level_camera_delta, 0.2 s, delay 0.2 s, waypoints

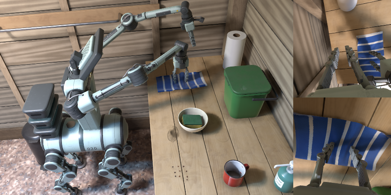R 135 1075 1327, 0 100 2, 99 0 11, 54. L 225 914 1492, 24 97 8, 13 5 -99, 22. Camera 1935, -5 67 74, 100 7 0

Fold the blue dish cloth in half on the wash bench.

R499505501500500500490 L501501500500500500500
